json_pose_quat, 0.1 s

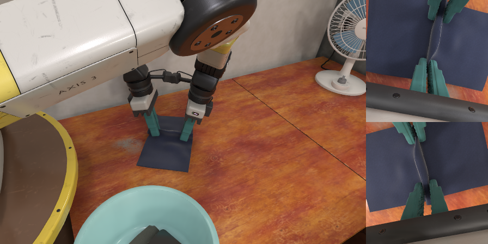R 601 81 29, -19 13 -97, 57 82 0, 13. L 525 136 30, 18 -13 -97, -57 -82 0, 6. Camera 311 -429 547, 38 68 -62, 89 -46 3
{"right": {"position": [0.601, 0.081, 0.029], "rotation": [0.110, -0.296, -0.948, -0.035], "gripper": 0.013}, "left": {"position": [0.525, 0.136, 0.030], "rotation": [0.035, 0.948, -0.297, 0.108], "gripper": 0.006}}

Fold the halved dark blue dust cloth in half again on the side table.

{"right": {"position": [0.601, 0.081, 0.047], "gripper": 0.007}, "left": {"position": [0.525, 0.136, 0.048], "rotation": [0.034, 0.948, -0.297, 0.108], "gripper": 0.008}}
